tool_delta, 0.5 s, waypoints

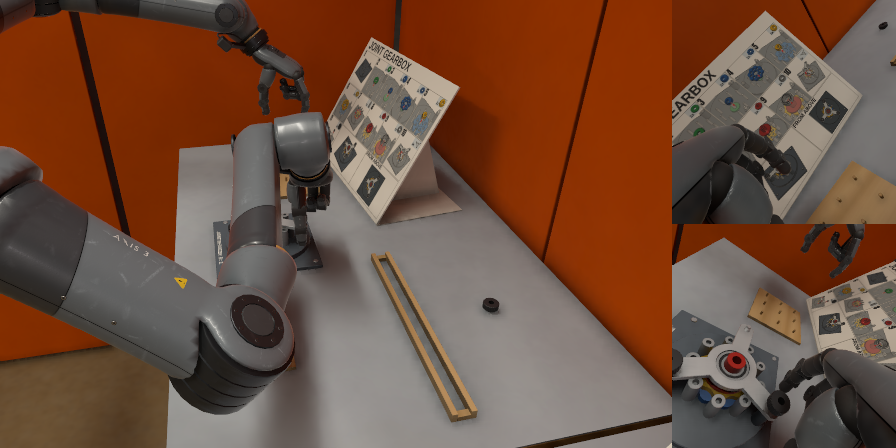R -53 484 802, 0 100 -1, 7 1 100, 52, tips 17 2 124, 28 96 124, 6 44 73, -13 40 65. L -109 396 1133, 0 100 0, -100 0 7, 45, tips 16 -4 124, 27 -88 125, 6 -44 75, -13 -41 67. Base. Camera 559, 0 52 85, 100 0 0

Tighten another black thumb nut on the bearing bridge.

R488476502499500500510t500492499i500502501m500500502r500500502 L500500500500500500499t500500500i500500500m500500500r500500500 B500500500
